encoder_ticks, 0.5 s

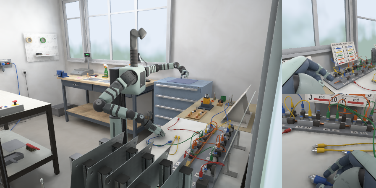R joints 135 132 21 123 21 20 -68, 380 -332 13, 36 58 -73, 83 -56 -3, 6, tips 13 26 103, 13 54 104, 5 37 62, -9 34 55. L joints 88 87 100 90 40 -64 -69, 437 330 315, -20 -80 -56, -81 46 -36, 16, tips 13 -19 104, 13 -60 106, 5 -36 62, -8 -34 55. Torso joints 789. Base. Camera 633 -1579 632, -30 92 -25, 95 31 -1
3580,3550,2285,3442,2284,2277,1274,6,13,26,103,13,54,104,5,37,62,-9,34,55,3050,3033,3191,3069,2504,1322,1263,16,13,-19,104,13,-60,106,5,-36,62,-8,-34,55,789,0,0,2048

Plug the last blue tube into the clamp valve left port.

3585,3550,2275,3434,2279,2269,1264,12,12,22,104,13,57,106,5,36,62,-8,34,56,3050,3032,3191,3067,2504,1322,1262,16,13,-19,105,13,-60,105,5,-36,61,-8,-34,55,789,0,0,2048
